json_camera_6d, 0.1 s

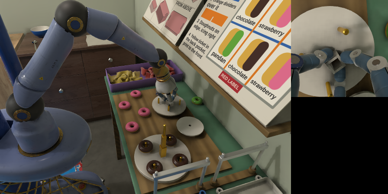R 116 14 939, 28 64 72, 89 10 -44, 16, tips 0 -19 146, 9 5 145, -16 10 146. Base. Camera 619, 0 -81 -59
{"arm": {"position": [0.116, 0.014, 0.939], "rotation": [0.355, -0.762, 0.541, 0.892, 0.105, -0.439], "gripper": 0.016, "thumb": [0.000, -0.019, 0.146], "index": [0.009, 0.005, 0.145], "middle": [-0.016, 0.010, 0.146]}, "base": [0.000, 0.000, 0.000]}

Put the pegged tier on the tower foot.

{"arm": {"position": [0.116, 0.013, 0.938], "rotation": [0.355, -0.763, 0.540, 0.892, 0.104, -0.439], "gripper": 0.001, "thumb": [0.000, -0.007, 0.140], "index": [-0.004, -0.002, 0.137], "middle": [0.000, -0.001, 0.136]}, "base": [0.000, 0.000, 0.000]}
